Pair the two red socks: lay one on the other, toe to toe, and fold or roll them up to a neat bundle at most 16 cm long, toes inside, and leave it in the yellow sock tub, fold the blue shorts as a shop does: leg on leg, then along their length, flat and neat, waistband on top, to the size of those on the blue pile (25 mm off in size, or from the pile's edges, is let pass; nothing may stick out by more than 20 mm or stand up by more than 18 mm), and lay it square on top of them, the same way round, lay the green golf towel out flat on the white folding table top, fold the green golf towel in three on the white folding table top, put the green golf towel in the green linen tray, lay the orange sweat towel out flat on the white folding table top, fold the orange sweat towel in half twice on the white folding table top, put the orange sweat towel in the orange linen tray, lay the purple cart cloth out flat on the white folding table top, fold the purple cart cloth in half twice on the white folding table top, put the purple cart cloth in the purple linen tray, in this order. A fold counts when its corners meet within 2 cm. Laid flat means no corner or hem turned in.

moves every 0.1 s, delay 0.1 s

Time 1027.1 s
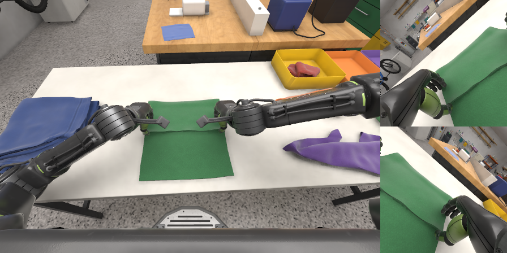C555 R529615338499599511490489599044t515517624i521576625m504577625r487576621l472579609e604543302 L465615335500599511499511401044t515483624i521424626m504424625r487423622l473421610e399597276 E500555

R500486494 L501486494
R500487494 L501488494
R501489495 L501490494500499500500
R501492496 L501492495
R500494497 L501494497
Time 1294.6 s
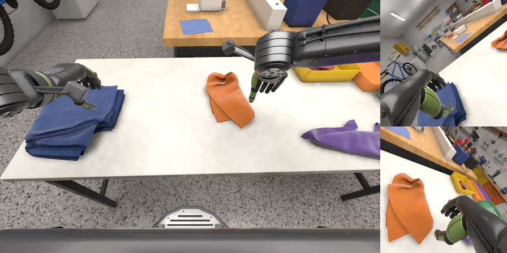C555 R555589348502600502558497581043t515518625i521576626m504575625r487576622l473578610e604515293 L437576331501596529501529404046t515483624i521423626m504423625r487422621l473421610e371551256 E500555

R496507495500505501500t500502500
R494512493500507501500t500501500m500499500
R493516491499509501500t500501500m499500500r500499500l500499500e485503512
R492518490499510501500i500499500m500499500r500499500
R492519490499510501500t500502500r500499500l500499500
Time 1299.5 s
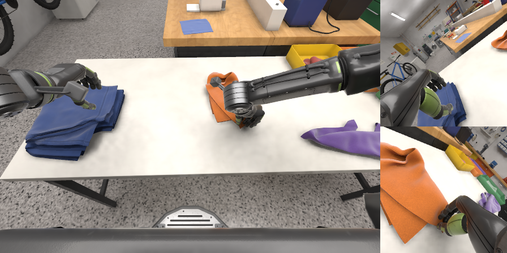C555 R551620344500600500581500558004t515536626i522556627m504554626r487549622l473550610e594535308 L437576331501596529501529404046t515483624i521423626m504423625r487422621l473421610e371551256 E500555

Rm500494499
Rt500508498i499496499m500499499
Rt501513497i499493498m500500499
Rt501517495i499491497m500500499
Rt501515495m500498499
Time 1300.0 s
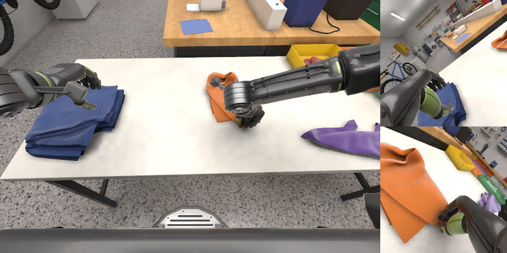C555 R551620344500600500581500558000t515543624i521554626m504550625r487547622l473549610e594535308 L437576331501596529501529404046t515483624i521423626m504423625r487422621l473421610e371551256 E500555

hold
hold
R501496499
R501492499500499500500
R501487499500498500500
R502483500500497500500
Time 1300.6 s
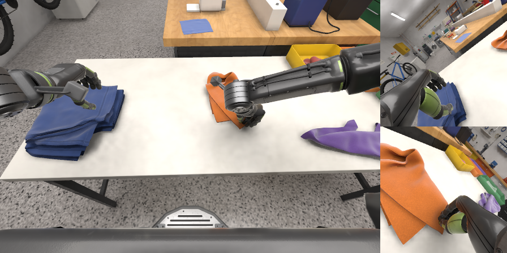C555 R551619343500600500581500559000t515546623i521552625m504550625r487547622l473549610e595533307 L437576331501596529501529404046t515483624i521423626m504423625r487422621l473421610e371551256 E500555

R503482502500496500500
R504483502500494500500
R505484503500493500500
R506485504500492500500r500504500l500504500
R508486505500490500500
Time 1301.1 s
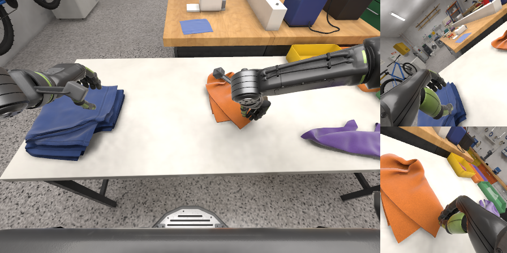C555 R553610345500600500575500566000t515546623i521552625m504550625r487547622l473549610e598529304 L437576331501596529501529404046t515483624i521423626m504423625r487422621l473421610e371551256 E500555

R510487506500488500500e514490487
R513488507500486500500
R513489508500484500500
R513491508501485500500
R512493507501487500500
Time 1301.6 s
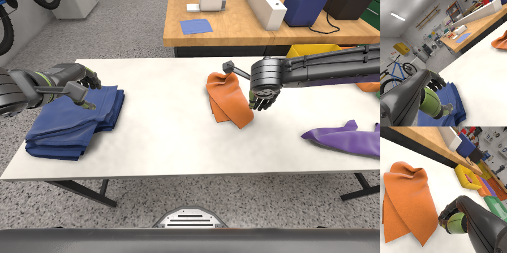C555 R558604349500600499557500582000t515546623i521552625m504550625r487551622l473553610e607526296 L437576331501596529501529404046t515483624i521423626m504423625r487422621l473421610e371551256 E500555

R509495505500490500500
R506496503500493500500
R503497501e506504496
hold
hold
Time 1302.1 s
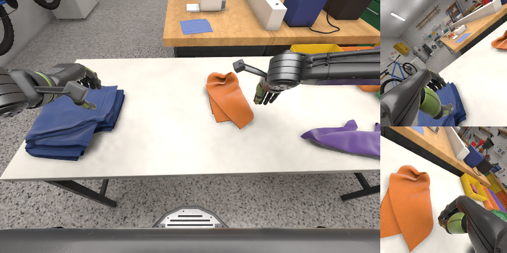C555 R562602352500600500543500591000t515546623i521552625m504550625r487551622l473553610e613527291 L437576331501596529501529404046t515483624i521423626m504423625r487422621l473421610e370551256 E500555

hold
R496500496500504500500
R491500492501508500500t500504498i500497498m500500499r500502500l500502500
R486502489501511500500t500490500i500508500m500510500r500508500l499510500
R482504487501514499500t500491501i500505500m500507500r500507500l500505500
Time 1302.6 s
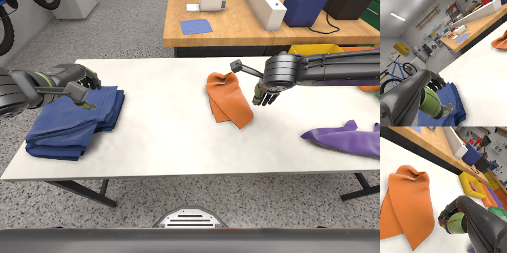C555 R560602350500600500548499588000t515546623i521552625m504550625r487551622l473553610e611527293 L437576331500596529501529404046t515483624i521423626m504423625r487422621l473421610e370551256 E500555

R482507486501515499500t500479502i500515501m500519502r500517500l499515500
R483510487501515499500t500491501i500506500m500506500r500507500l500505500
R487512489501514499500t500483500i500515500m500513500r500515500l501511500e476504518
R490513491500513499500t500488500i500511500m500510500r500510500l501510500
R493515494501511499500t500490500m500510500r500510500l501510500
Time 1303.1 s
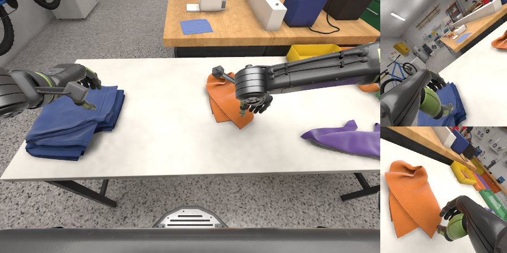C555 R551607344502600502570497572022t515529624i521565625m504565625r487566622l472567610e599529303 L437576331501596529501529404046t515483624i521423626m504423625r487422621l473421610e371551256 E500555

R496518496501509500500l500507499
R498520497500507500500
R499519498500505499500
R500514499501503499500
R500509499
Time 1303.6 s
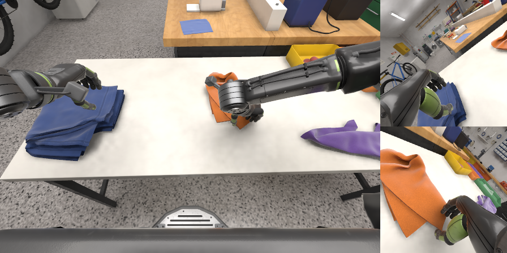C555 R549618342504600503581495559042t515519624i521575625m504575625r487576622l473578609e591536309 L437576331501596529501529404046t515483624i521423626m504423625r487422621l473421610e371551256 E500555

R501504498500501500500
R501501499
hold
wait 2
R501500499
R501501499
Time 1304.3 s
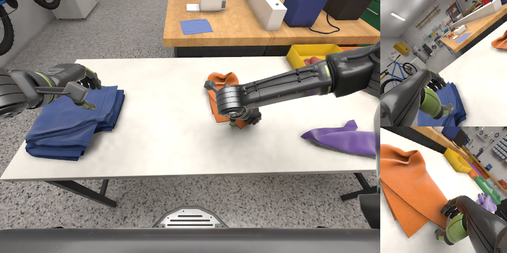C555 R549620342505600503581495558042t515519624i521575625m504575625r487576622l473578609e591537309 L437576331501596529501529404046t515483624i521423626m504423625r487422621l473421610e371551256 E500555

R501502499
R501502499
R501502499
R501502499
hold
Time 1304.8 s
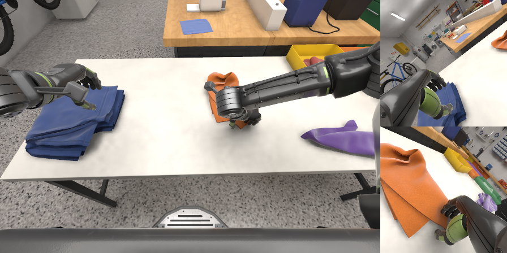C555 R549621342505600503581495558042t515519624i521575625m504575625r487576622l473578609e591538310 L437576331501596529501529404046t515483624i521423626m504423625r487422621l473421610e371551256 E500555

hold
R502502500t500503500i500499500r500494500l500494500
R503502501t500507499i500496500m500498500
R504502501t501511498i500495499
R504501501t501512498i500494499m500497499r500498500l500498500
R504501501m500498500r500498500l500498500
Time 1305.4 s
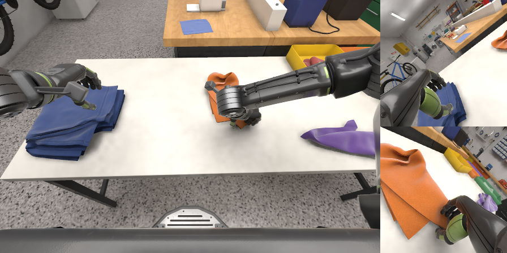C555 R549621343504600503581495558034t515524624i521572625m504573625r487570622l472572609e591538310 L437576331501596529501529404046t515483624i521423626m504423625r487422621l473421610e371551256 E500555

Rt500506499i500496499m500498500r500497500l500497500
R503501500i500496500m500498501r500497500l500497500
R504501500t500504500r500497500
R504501500i500497500m500499500l500498500
R504502501t500503500i500497500m500499500r500497500l500497500
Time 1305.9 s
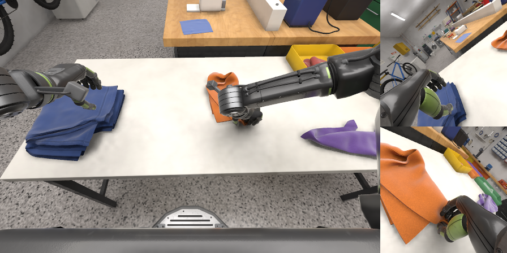C555 R551621344505600503581494558019t516533622i521566624m504568624r487567622l472569609e592538309 L437576331501596529501529404046t515483624i521423626m504423625r487422621l473421610e371551256 E500555

R504502501t500504499i500497499m500498500r500497500l500496500
R504501500i500498500r500497500
R504501501i500498500m500499501l500498500
R504502501r500498500
Rt500503500m500500501l500499500
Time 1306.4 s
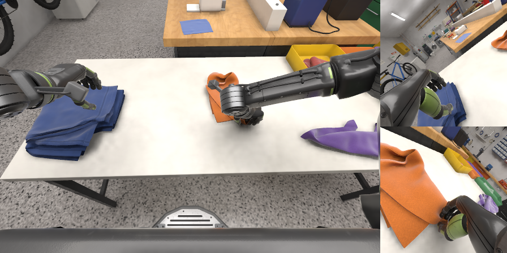C555 R552621345505600503581495558012t516536622i521562624m504564623r487563622l472565609e593538309 L437576331501596529501529404046t515483624i521423626m504423625r487422621l473421610e371551256 E500555

R503502500m500500501r500498500l500498500
Rt500504499i500499500
Rt500505499i500498500m500500501r500498500l500498500
hold
hold
Rt500506498i500498500m500500501r500499500l500499500
Rr500499500
Ri500497500m500499500l500499500
Rr500499500l500499500
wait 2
R501501499t501510497i499495499m500498500
Rt501512497
Rt501512496i500494498r500499500l501499500
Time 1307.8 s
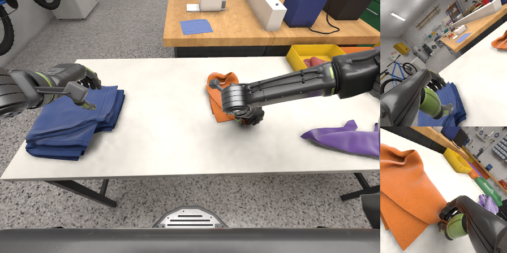C555 R552621345505600503581494558008t515537622i521560624m504561624r487558622l472560609e593538309 L437576331501596529501529404046t515483624i521423626m504423625r487422621l473421610e371551256 E500555

Ri500493498m500498500l501498500
Rt502511497r500498500
Rt502510497
Ri499492498m500498500l500499500
Rt502511496m500497499r500499500l500499500
Ri500491497r500499500
Ri500491497r500498500l500499500
Rt503511496
R502499499
R502496499500499501500
